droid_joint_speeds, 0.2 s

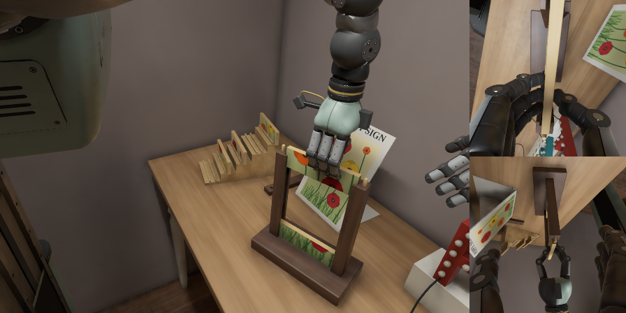R joints 104 13 -142 53 -33 75 -63, 626 -114 1130, -38 48 -79, -78 -62 0, 126, tips 0 -75 145, 23 74 147, 0 74 147, -23 74 147. L joints 103 11 -117 96 -64 10 25, 505 30 1060, 0 0 -100, 86 51 0, 7, tips 0 14 145, 23 -11 146, 0 -11 147, -23 -11 147. Torso joints 907. Base. Camera 173 -411 1399, 24 82 -53, 96 -28 0

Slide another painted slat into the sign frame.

[0.01, 0.01, 0.00, 0.02, 0.00, -0.01, 0.00, 0.00, 0.000, 0.000, 0.000, 0.000, 0.000, 0.000, 0.000, 0.000, 0.000, 0.000, 0.000, 0.000, -0.05, -0.02, -0.02, -0.01, 0.02, -0.05, 0.00, 1.00, 0.000, 0.000, 0.000, 0.000, 0.000, 0.000, 0.000, 0.000, 0.000, 0.000, 0.000, 0.000, 0.000, 0.000, 0.000, 0.00]
